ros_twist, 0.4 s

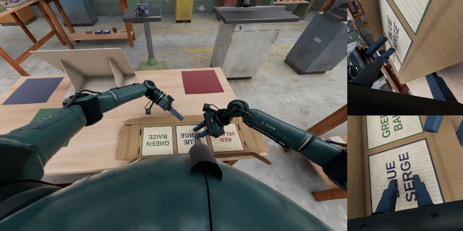R 425 -38 38, -15 60 -78, 97 23 0, 30. L 496 51 49, -33 -81 -48, 68 15 -72, 80. Base. Head 10 52. Camera 103 13 564, 61 11 -79, 17 -98 0

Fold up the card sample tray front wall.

right_twist: {linear: {x: 0.001, y: -0.005, z: -0.016}, angular: {x: -0.02, y: 0.00, z: -0.02}}
right_gripper: {position: 0.030}
left_twist: {linear: {x: 0.000, y: 0.000, z: 0.000}, angular: {x: 0.00, y: 0.00, z: 0.00}}
left_gripper: {position: 0.080}
cmd_vel: {linear: {x: 0.000, y: 0.000}, angular: {z: 0.000}}
head: {pan: 0.00, tilt: 0.00}
